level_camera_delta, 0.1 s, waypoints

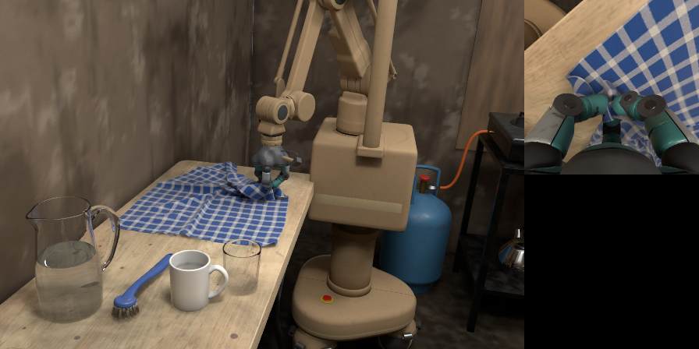R 42 528 1345, 1 100 0, -96 0 -27, 7, tips 0 -15 115, 12 7 114, -12 7 115. Camera 592, 1 35 94, 100 -4 0

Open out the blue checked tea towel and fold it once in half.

R500504473499486500493t500509494i487493488m512493488
